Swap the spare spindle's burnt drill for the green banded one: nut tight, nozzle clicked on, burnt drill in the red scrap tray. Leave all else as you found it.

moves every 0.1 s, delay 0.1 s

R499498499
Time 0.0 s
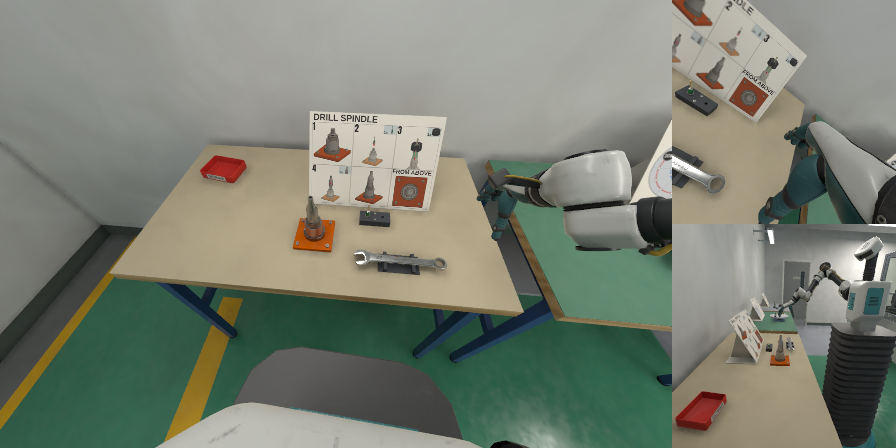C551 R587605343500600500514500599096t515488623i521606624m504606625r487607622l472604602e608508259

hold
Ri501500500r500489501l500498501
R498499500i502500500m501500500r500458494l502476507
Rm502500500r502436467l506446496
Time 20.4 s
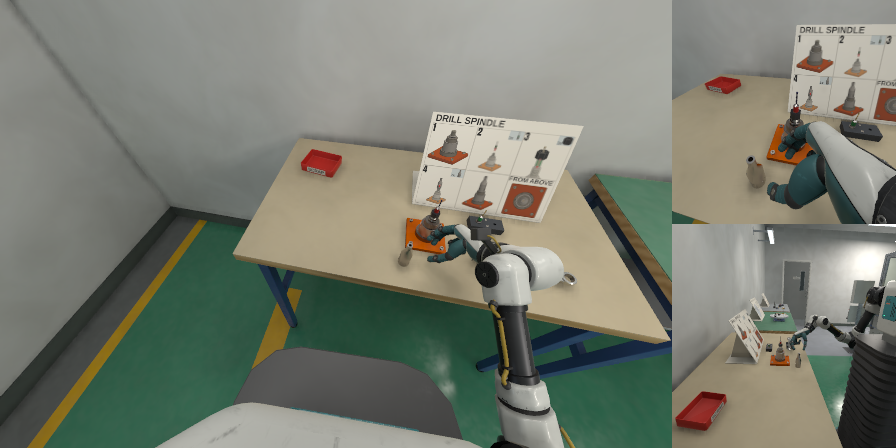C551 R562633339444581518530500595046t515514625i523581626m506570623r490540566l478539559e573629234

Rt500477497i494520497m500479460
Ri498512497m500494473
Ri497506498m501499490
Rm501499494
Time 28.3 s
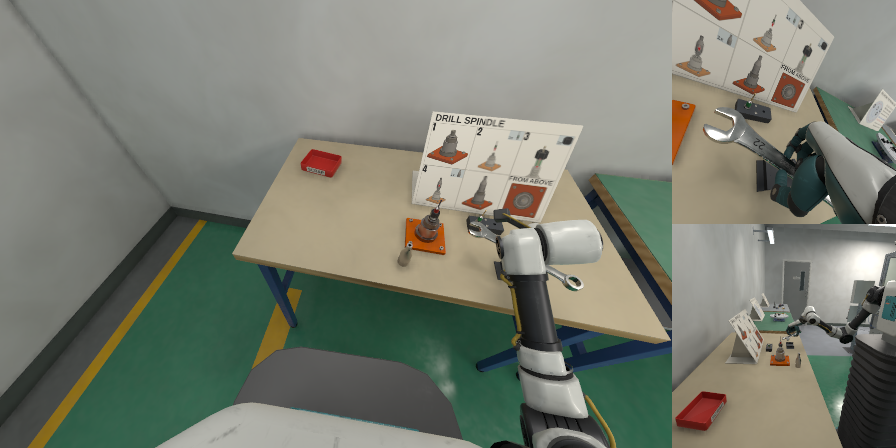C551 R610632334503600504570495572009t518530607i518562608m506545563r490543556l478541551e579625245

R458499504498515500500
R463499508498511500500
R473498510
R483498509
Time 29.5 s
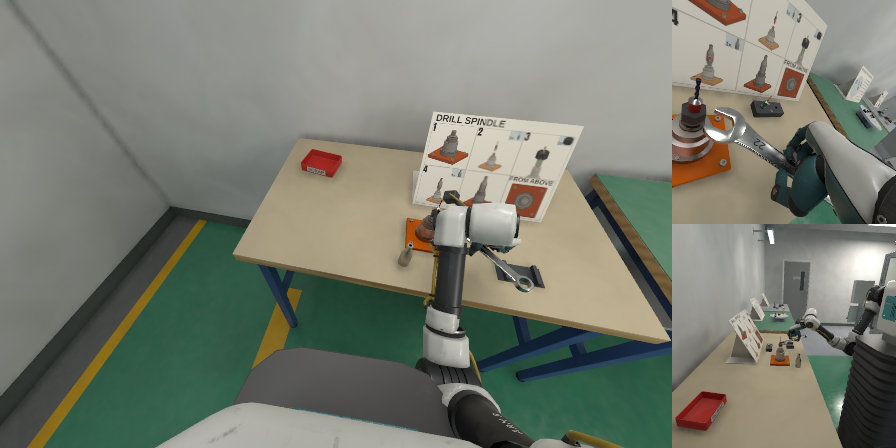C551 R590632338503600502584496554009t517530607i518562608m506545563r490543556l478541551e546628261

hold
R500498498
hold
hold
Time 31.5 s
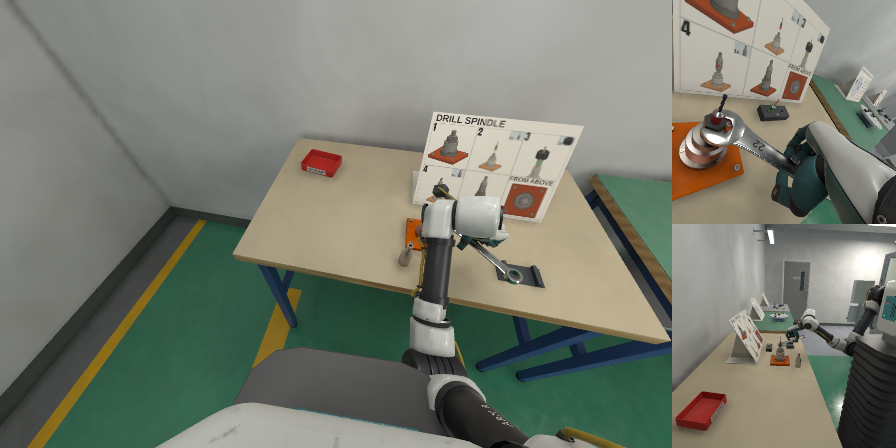C551 R586632342503600503585496552009t517530607i518563608m506545563r490543556l478541551e540627265

hold
R498498500
hold
hold
R501497500500497500500
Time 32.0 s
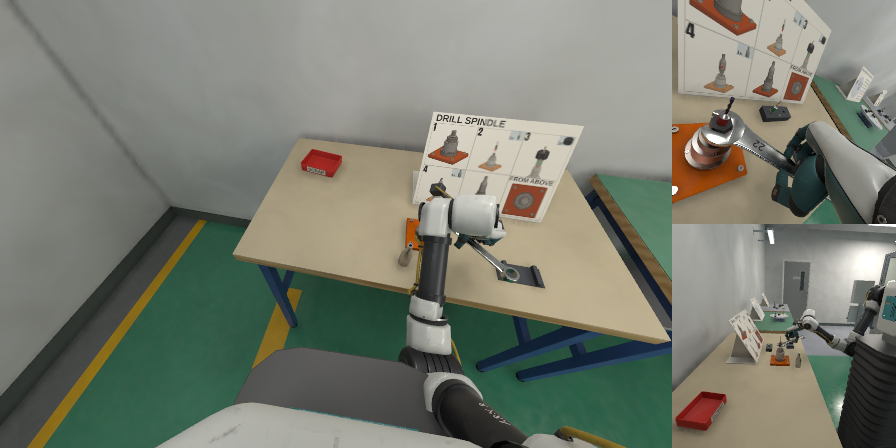C551 R585632343503600503585496553009t517530607i518563608m506545563r490543556l478541551e539626265

R504497502500494500500
R507497505501490499500
R509498508501486500500
R512497511501483500500
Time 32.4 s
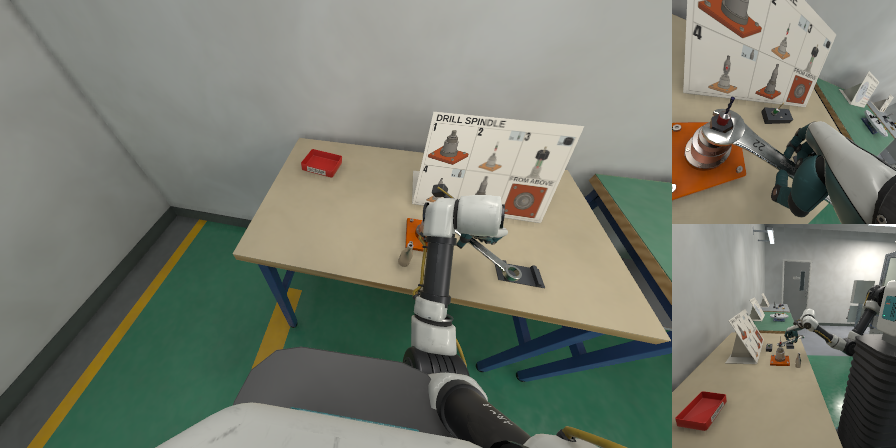C551 R586632344503600503581496558009t517530607i518562608m506545563r490543556l478541551e542627265

R514497514500481500500
R513497516500480500500
R512498518500479500500
R510497517501480500500
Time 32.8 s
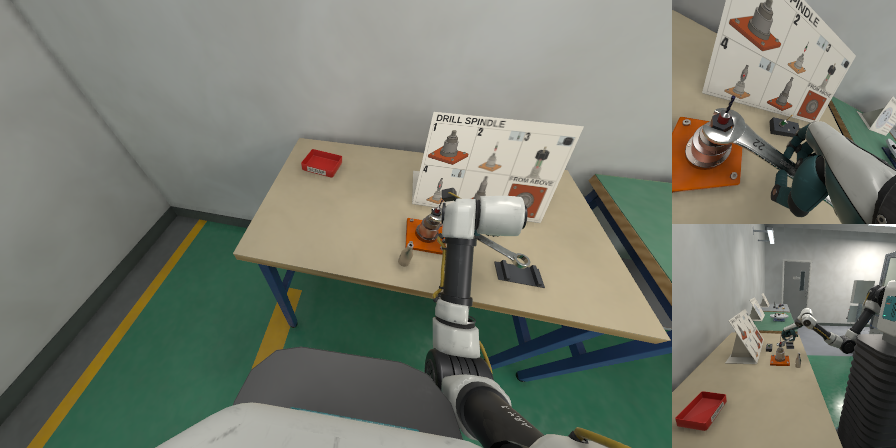C551 R591632349502600503564496576009t517530607i518562608m506545563r490543556l478541551e553627265

R508497516501481500500
R505497512501485500500
R503497509501488500500
R501497505
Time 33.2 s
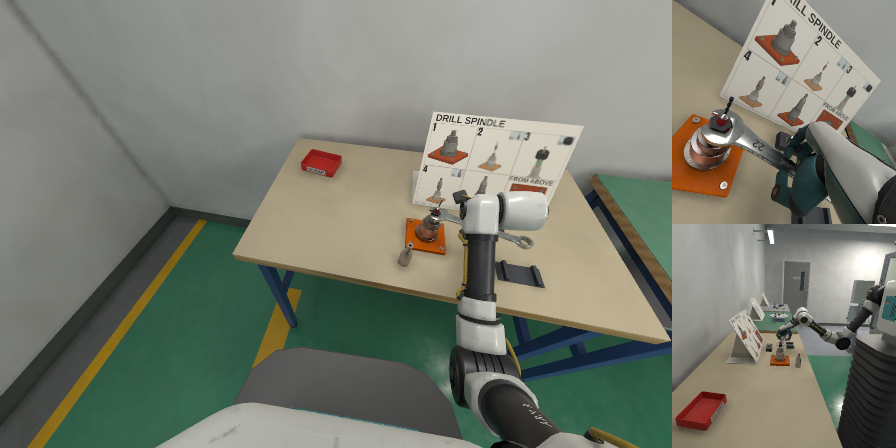C551 R594632355501600504544496590009t517530607i518562608m506545563r490543556l478541551e562624265

R500496502500497500500
hold
hold
hold
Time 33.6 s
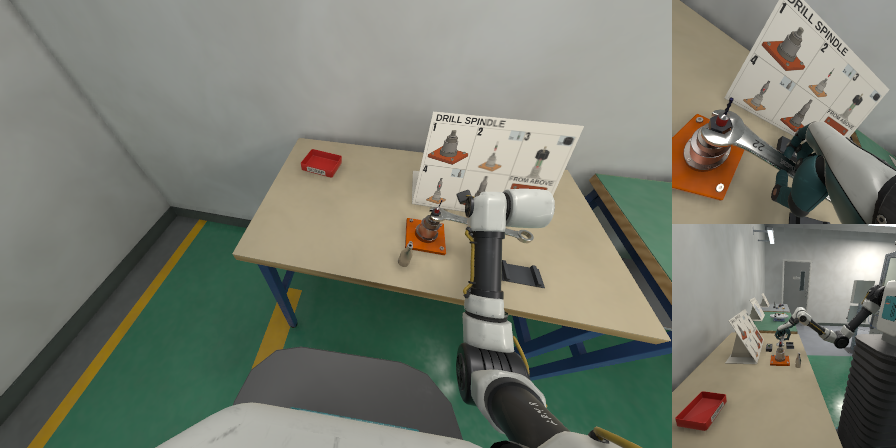C551 R595632357501600504538496593009t517530607i518562608m506545563r490543556l478541551e565623266

R501498497501502500500
R505498496501503500500
R511498495
R517497496
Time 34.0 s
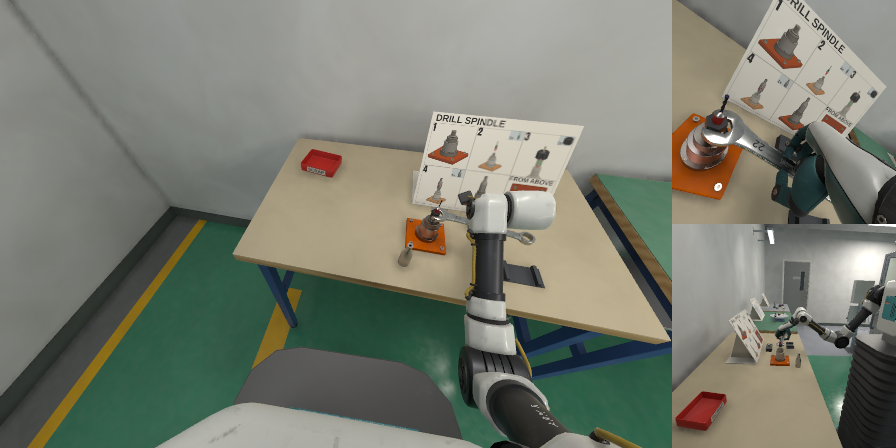C551 R596632356501600505540495592009t517530607i518562608m506545563r490543556l478541551e565624265

R523497494
R528497489499498500500
R533498478500495500500
R538498468500493499500
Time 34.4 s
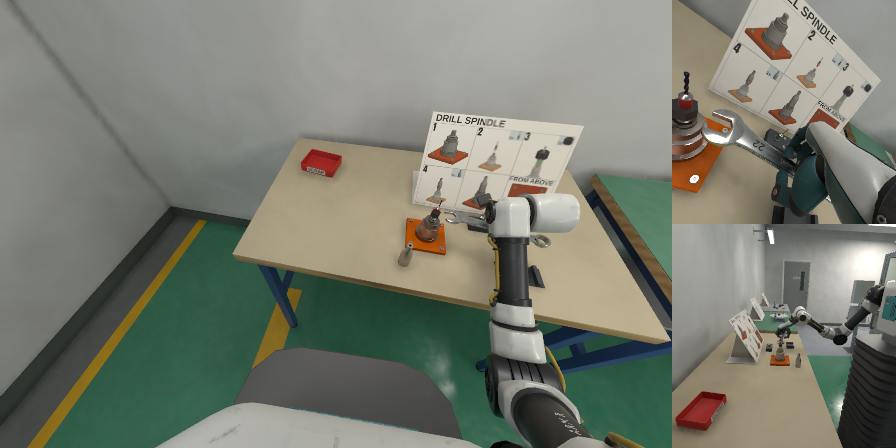C551 R606632353501600504539496592009t517530607i518562608m506545563r490543556l478541551e575622261

R540498461500492499500
R539499460500491500500
R533512466500491500500
R525528474500491500500
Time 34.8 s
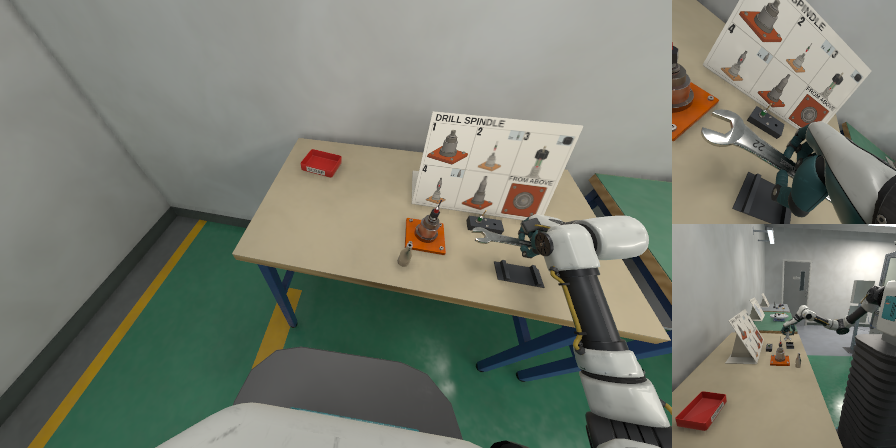C551 R622633339501600504528496596009t517530607i518562608m506545563r490543556l478541551e599612240

R513538485500494500500
R505538494500496500500
R500531499
R499522500500499500500
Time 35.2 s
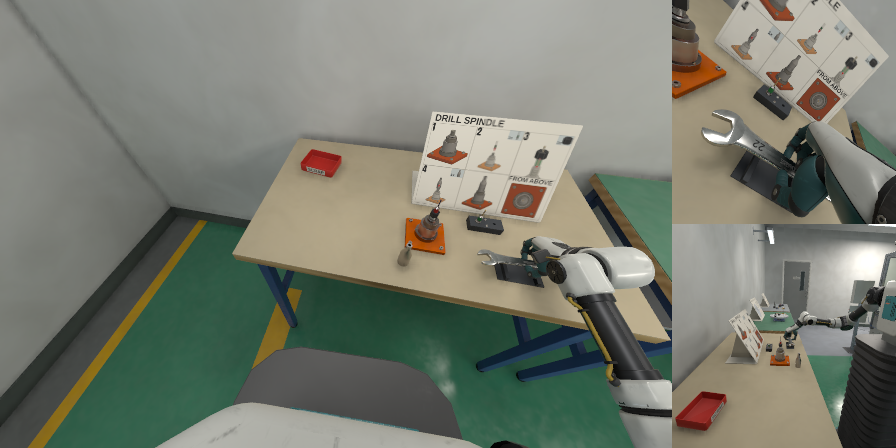C550 R627648333501600504520496598009t517530607i518562608m506545563r490543556l478541551e605607230

R499514500
R499510499
R498506500
R499501500
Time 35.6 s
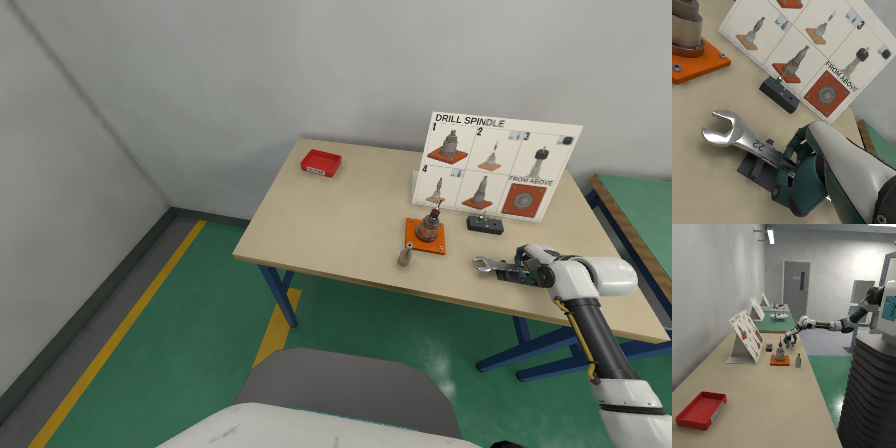C551 R627654333501600504520496598009t517530607i518562608m506545563r490543556l478541551e601611230

R499498500
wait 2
Rt500504498i501495498
Rt500501500i500499500
Rt500498500i500501500
Rt500495501i500503499
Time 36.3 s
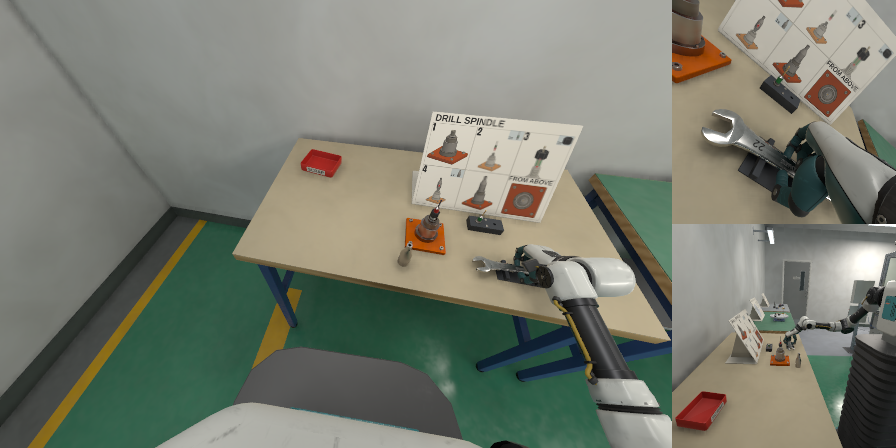C551 R627655334501600504520496598009t517530607i518563609m506545563r490543556l478541551e601611230

R499499500t499492500i499508499m500499502r500499501l500499501
Rt500492500i499508499m500499505r500500503l500499504
Rt500497499i499505500m500500506r500499505l500499503
Rm500500506r500497505l501499506
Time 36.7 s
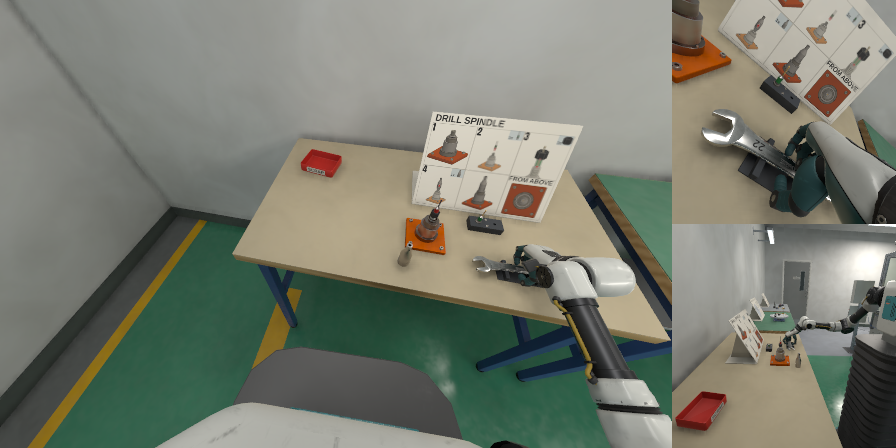C551 R627655334501600504520496598020t516522607i517570608m506544565r490543557l478541552e601611230

Ri500499500m500500506r500498505
Rm500499505r500500503l501499504
Rr500501503l500500502
Rr500500502
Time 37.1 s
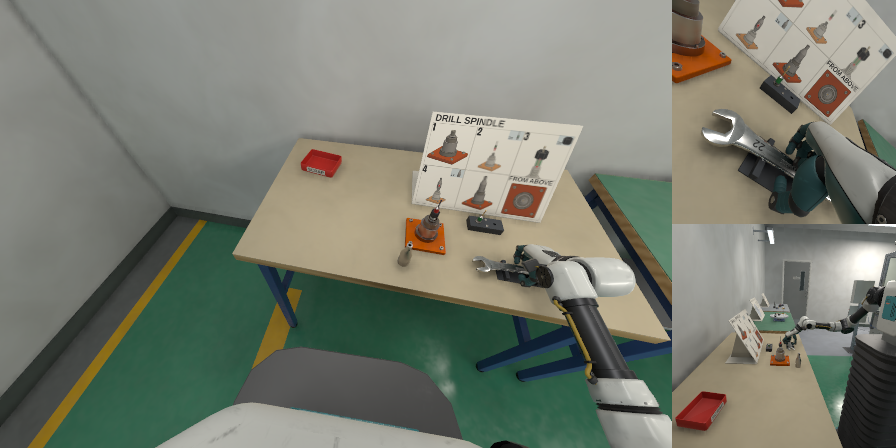C551 R627655334501600504520496598020t516522606i517571608m506544572r490541563l479539558e601611231

Rm500500501l500500501
Rr500499501
R499492500
R499484500
R499474500
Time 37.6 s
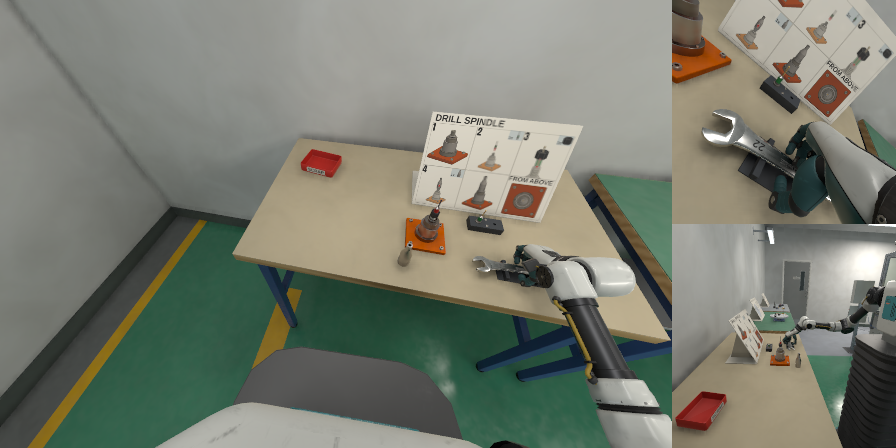C551 R627654334501600504520496598020t516522606i517571608m506544574r490540565l479539560e601611230

R499467499
R499467499
R499474500
R499485500
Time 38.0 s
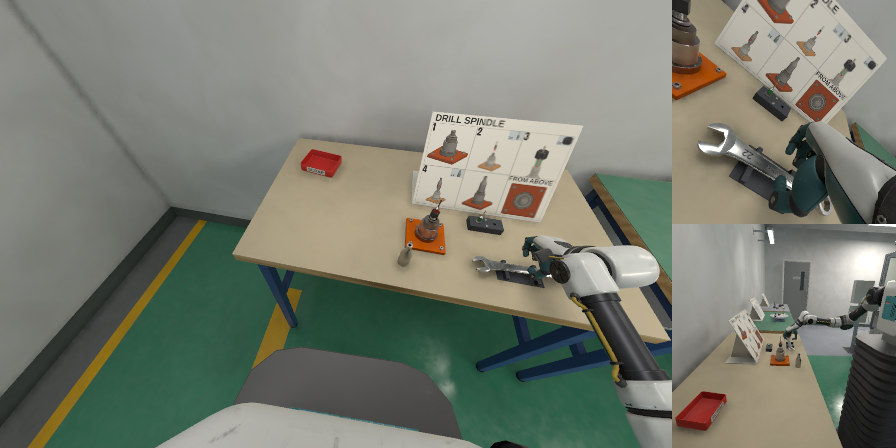C551 R627643333501600504520496598020t516522606i517571608m506544574r490540566l479539560e607604229

hold
hold
hold
hold
hold
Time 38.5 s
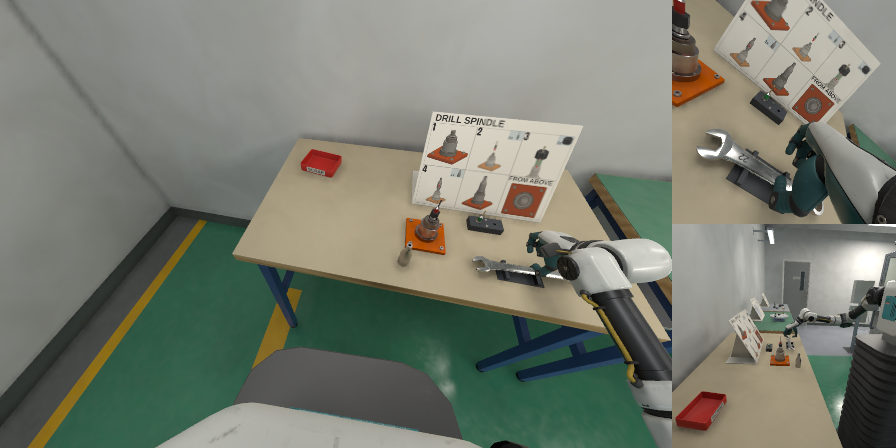C551 R627640333501600504520496598020t516522606i517571608m506544574r490540566l479539560e609602229

hold
R498499501
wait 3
Ri500501501
Rt501497507i499506509
Rt502486515i498518516
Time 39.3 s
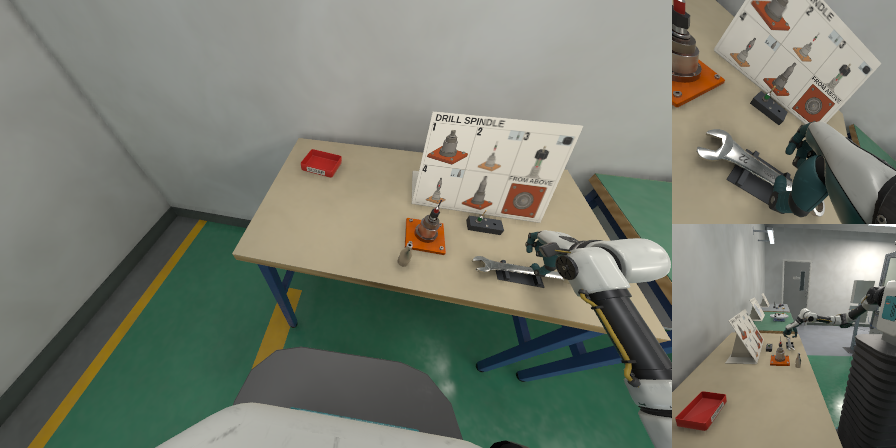C551 R627640334501600504520496598020t516522606i517571608m506544574r490540566l479539560e608603229

R499498500t500474517i498529515
Rt499471510i500524507
Rt499479503
Rt498490499i501505498
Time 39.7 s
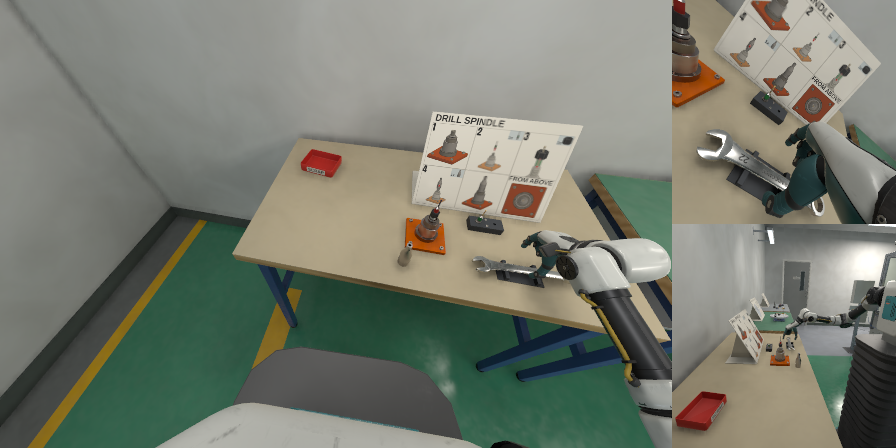C551 R627640334501600504520496598058t517499624i514601625m506544574r490540566l479539560e608603229

Rt498496499
hold
hold
R493495503500500502500t500516501i500489500
R487493507501500505500
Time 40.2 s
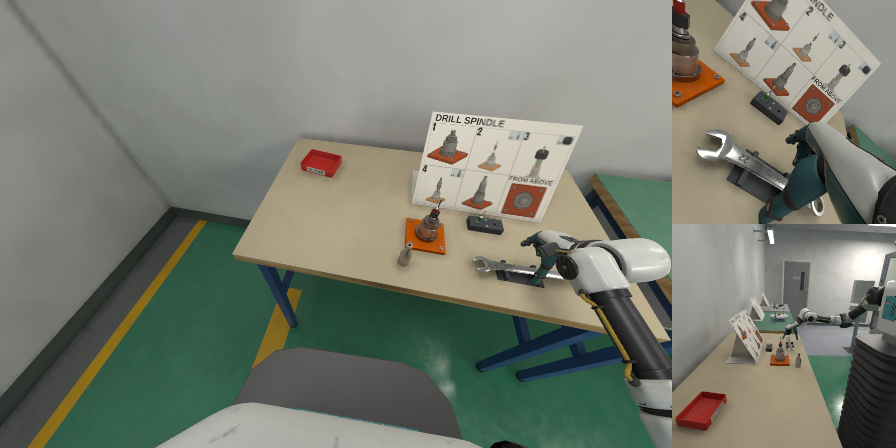C551 R627640334501600504520496598069t515488623i515601625m506544574r490540566l479539560e608603229

R481490511501501507500
R478489513501501508500t500511500i500491500
R475488515502501509500t500513500i500488500
R475488515502501509500t500514500i500488500
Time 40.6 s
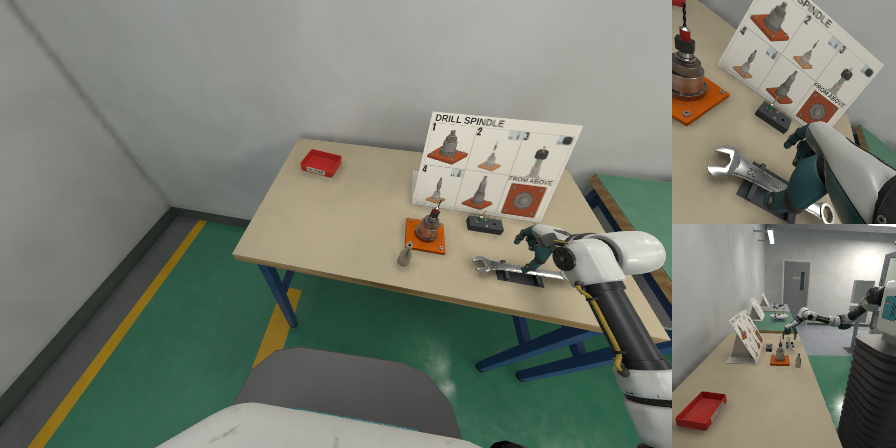C550 R620637337492600505521496598046t515505624i515589625m506544574r490540566l479539560e606605233

R475488514502502509500t500511500i500489500
R476488514502502509500t500509500
R476488514502501509500t500502500i500495500
R475488514502501509500t500502500i500495500
